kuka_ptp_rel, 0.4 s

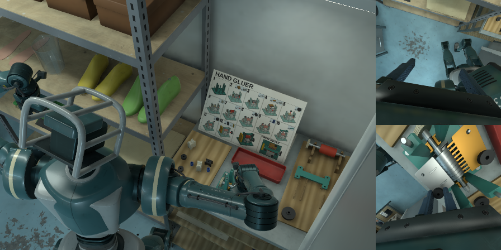R joints 45 119 -84 127 -95 50 150, 188 -486 91, 0 0 -100, 66 -75 1, 25. L joints 130 60 -75 128 -40 112 -118, 229 221 432, 0 0 -100, -34 -94 0, 110. Torso joints 382. Base. Camera -501 -402 1421, 61 10 -79, 14 -99 -2

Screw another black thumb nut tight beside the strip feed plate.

R: PTP_REL {A1 -0.02, A2 0.00, A3 -0.01, A4 -0.01, A5 0.00, A6 -0.02, A7 0.50}
R: GRIP(39.8)
